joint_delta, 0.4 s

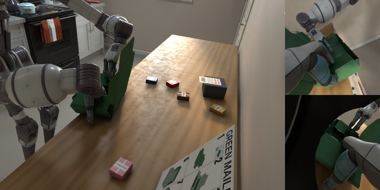R joints 51 31 -34 84 80 -94 -76, 656 -174 872, 0 0 -100, -29 96 0, 119, tips 22 -9 151, 30 130 153, 6 130 154. L joints 56 40 -51 106 78 -66 -33, 606 52 936, 2 -6 -100, -17 98 -7, 46, tips 21 -25 153, 30 -91 155, 6 -91 154. Torso joints 537. Base. Camera 1086 -780 1416, -29 80 -52, 92 38 7

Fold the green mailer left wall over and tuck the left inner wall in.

R500499499500498500501499t500501500i500501500m500500501 L507487480481479482499501t500500500i500500500m500500501 B500500500
